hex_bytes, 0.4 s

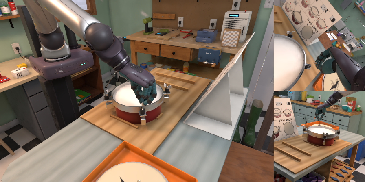R 5 320 495, 0 100 -1, 99 0 -17, 0, tips 15 42 124, 23 55 125, 6 56 125, -10 42 56, -22 42 51. Base. Camera 469, -2 50 87, 100 5 0

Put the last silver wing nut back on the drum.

8497DC88581180E7CEFFF7FD7EF81180B8058007FA807800800800800800800800800800800
